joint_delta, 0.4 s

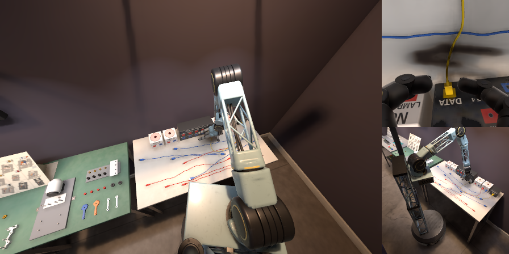R joints -15 64 -12 107 -67 -14 -23, 714 79 963, 24 9 -97, -23 97 3, 36, tips 0 -31 158, 30 124 157, 0 29 160, -30 123 159. Torso joints 849. Base. Head 6 53. Camera 15 211 1992, 60 6 -80, 10 -100 0

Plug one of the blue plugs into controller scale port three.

R422489428594736467547499t500500500i500500500m500500499r500503498 B500500500
